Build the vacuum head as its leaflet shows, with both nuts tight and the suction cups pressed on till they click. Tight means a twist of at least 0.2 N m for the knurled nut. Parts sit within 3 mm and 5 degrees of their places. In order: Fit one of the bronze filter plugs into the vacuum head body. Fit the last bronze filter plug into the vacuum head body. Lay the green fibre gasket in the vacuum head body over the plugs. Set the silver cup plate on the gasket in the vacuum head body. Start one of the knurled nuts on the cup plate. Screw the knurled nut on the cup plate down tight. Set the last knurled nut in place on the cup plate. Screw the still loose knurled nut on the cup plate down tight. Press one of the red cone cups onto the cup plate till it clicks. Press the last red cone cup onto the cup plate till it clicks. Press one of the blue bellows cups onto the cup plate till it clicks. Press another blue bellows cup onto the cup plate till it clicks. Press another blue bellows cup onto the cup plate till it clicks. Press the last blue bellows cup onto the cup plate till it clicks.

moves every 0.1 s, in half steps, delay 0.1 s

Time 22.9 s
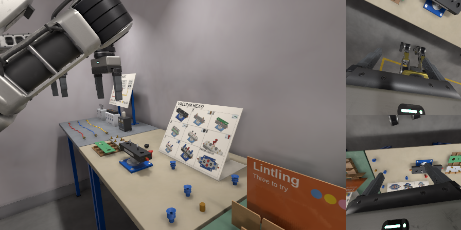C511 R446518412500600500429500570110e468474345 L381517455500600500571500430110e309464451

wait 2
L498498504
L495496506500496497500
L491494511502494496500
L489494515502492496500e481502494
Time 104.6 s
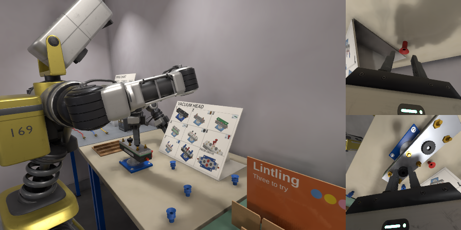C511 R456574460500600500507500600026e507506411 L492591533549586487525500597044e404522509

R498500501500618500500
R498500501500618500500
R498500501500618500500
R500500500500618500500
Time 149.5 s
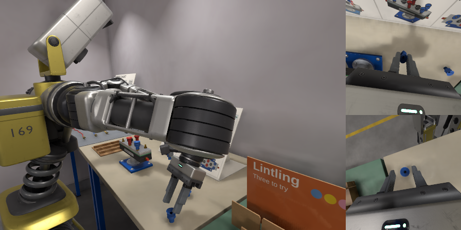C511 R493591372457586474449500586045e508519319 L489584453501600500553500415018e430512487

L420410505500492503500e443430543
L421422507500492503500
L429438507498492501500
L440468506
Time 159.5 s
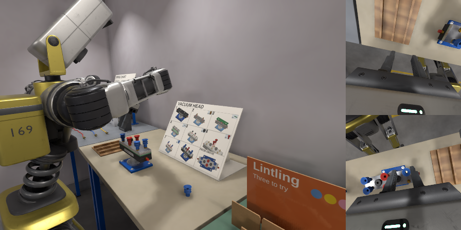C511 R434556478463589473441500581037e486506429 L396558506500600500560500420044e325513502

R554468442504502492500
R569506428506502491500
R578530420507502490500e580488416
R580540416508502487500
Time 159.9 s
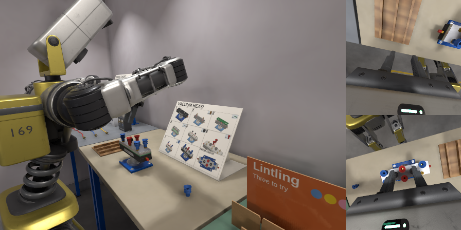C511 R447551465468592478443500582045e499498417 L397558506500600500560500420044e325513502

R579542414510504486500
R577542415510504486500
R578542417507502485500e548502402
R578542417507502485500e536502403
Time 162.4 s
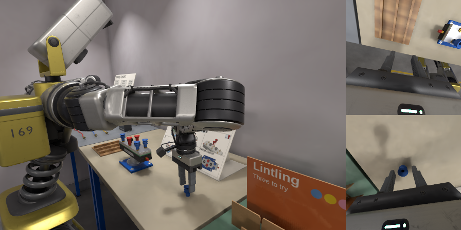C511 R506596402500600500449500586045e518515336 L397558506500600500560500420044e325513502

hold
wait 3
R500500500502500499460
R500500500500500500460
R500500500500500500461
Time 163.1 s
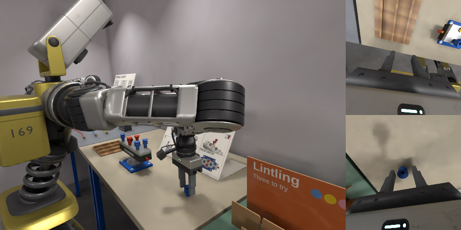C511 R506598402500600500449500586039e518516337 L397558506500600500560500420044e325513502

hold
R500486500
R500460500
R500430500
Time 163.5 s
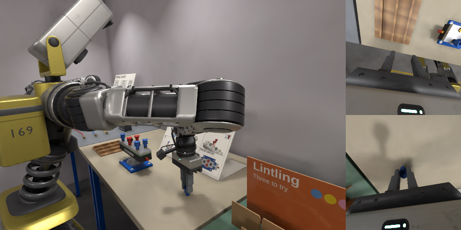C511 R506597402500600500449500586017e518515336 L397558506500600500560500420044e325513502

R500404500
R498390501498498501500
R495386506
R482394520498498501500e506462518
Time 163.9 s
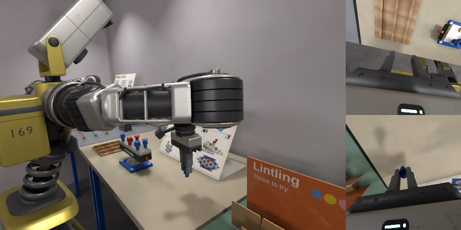C511 R506577403500600500449500586017e515512332 L397558506500600500560500420044e325513502

R466412542500496500500e515450548
R450438565e521444581
R439468583500498500500e522446607
R432488590500498500500e515454622
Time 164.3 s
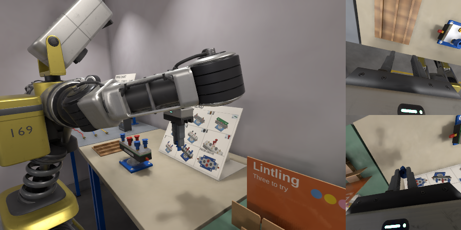C511 R499558411500600500447500585017e518502341 L397558506500600500560500420044e325513502

R429498593501496502500e505462627
R429502593501496502500e493470628
R429504593e483478625
R427502594501498502500e474484622
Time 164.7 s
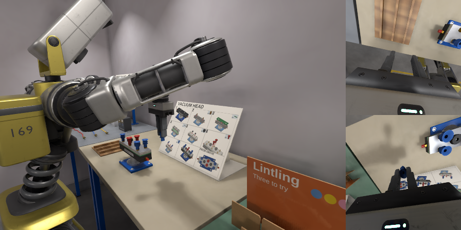C511 R484556431501600499445501583017e519493369 L397558506500600500560500420044e325513502

R427502594501496502500e463488617
R428502595
R430502594503498500500
R430502594503496500500
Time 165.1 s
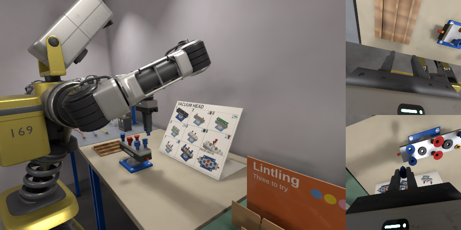C511 R468557451500600499443501582017e511490395 L397558506500600500560500420044e325513502

R430502594
R429506593e427510587
R430510592503498500500e422516580
R440520582e427522567
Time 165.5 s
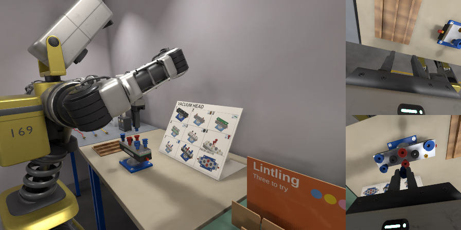C511 R452557472500600499442501581017e497492416 L397558506500600500560500420044e325513502

R455534561
R473540539
R491538519500498500500
R500526507
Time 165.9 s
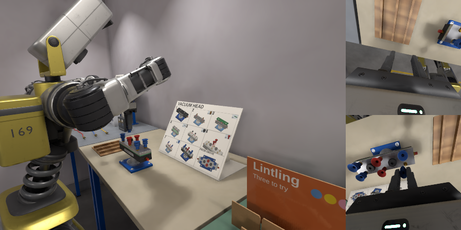C511 R442563485500600500441500581017e484497428 L396558506500600500560500420044e325513502

hold
hold
hold
hold
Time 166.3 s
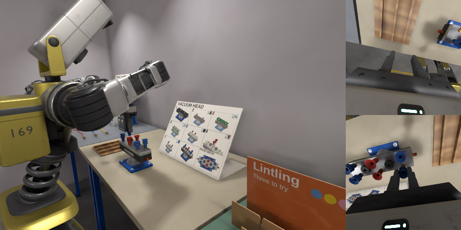C511 R442567486500600500441500580022e483499429 L397558506500600500560500420044e325513502

R500500500
hold
hold
R501504502
R501508502
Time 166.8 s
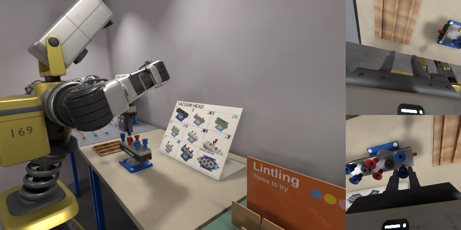C511 R442567486500600500441500580025e483499429 L397558506500600500560500420044e325513502

R501514502
R500520500
R500520500
R500520500
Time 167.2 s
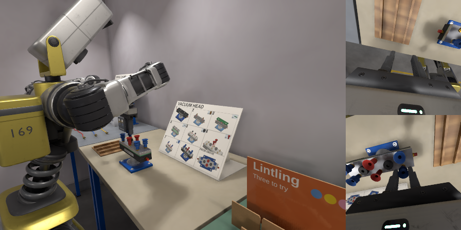C511 R442569486500600500441500580026e483501429 L397558506500600500560500420044e325513502

R500518500
R502518499
hold
hold
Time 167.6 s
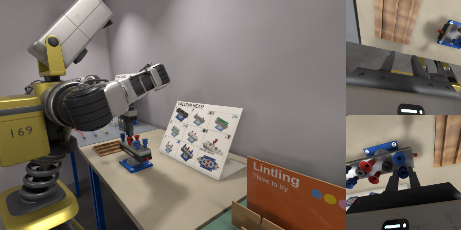C511 R442571486500600501441499580026e484502429 L397558506500600500560500420044e325513502

R499506498
R499496498
R499492498
hold
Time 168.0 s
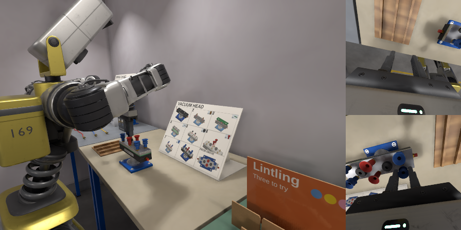C511 R442571486500600501441499580026e484502429 L397558506500600500560500420044e325513502

hold
hold
R499492498499500498510
hold
hold
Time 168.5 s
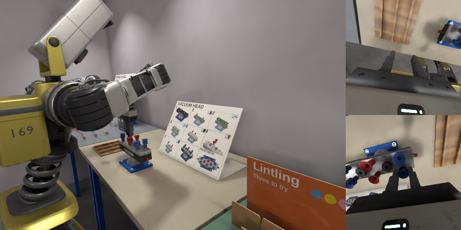C511 R442571486500600500441500580036e484501429 L397558506500600500560500420044e325513502

hold
R503498500
R502474499
R504450492
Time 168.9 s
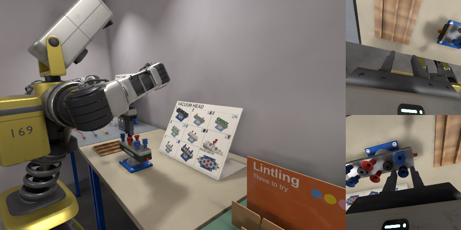C511 R442570486500600500441500580036e483501429 L397558506500600500560500420044e325513502

R513444466
R523448442500500500508
R534460417
R540472398e571464425
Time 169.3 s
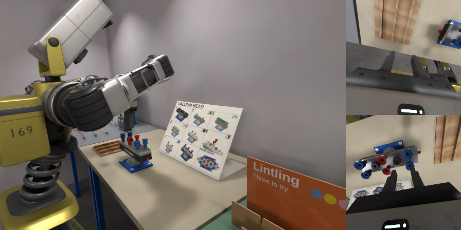C511 R444559479500600500441500580044e489494423 L396558506500600500560500420044e325513502

R544478390e569466414
R546478389e565474409
R544478390e559482404
R542478394498502501500e551488402
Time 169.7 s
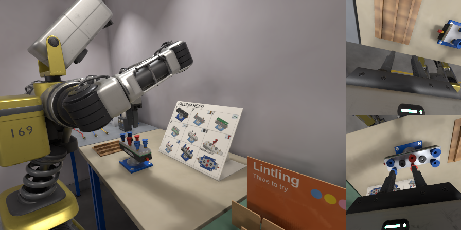C511 R454553456500600501440500580044e504487405 L397558506500600500560500420044e325513502

R536482406e539494411
R530486422
R522490445
R514492465
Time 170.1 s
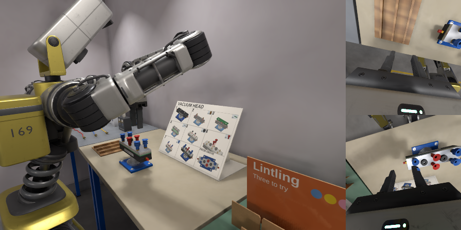C511 R462549436500600501441499581044e513485386 L397558506500600500560500420044e325513502

R507496483
hold
R500502500
hold
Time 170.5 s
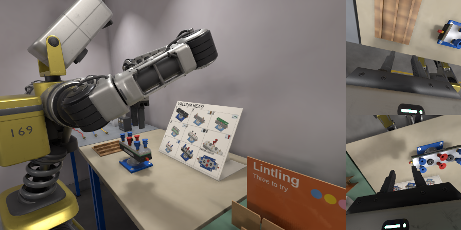C511 R464547431500600500441500581044e515486380 L397558506500600500560500420044e325513502

hold
hold
hold
hold
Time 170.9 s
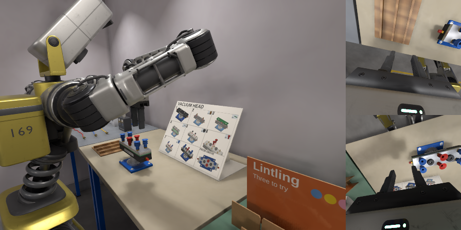C511 R464548431500600500441500581044e515486381 L397558506500600500560500420044e325513502

hold
hold
hold
hold
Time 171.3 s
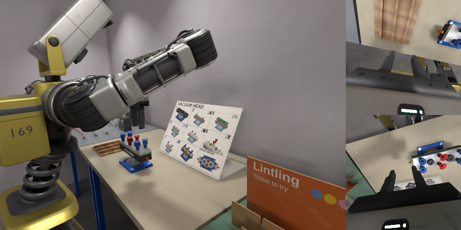C511 R464548431500600500441500581044e515486381 L397558506500600500560500420044e325513502

done
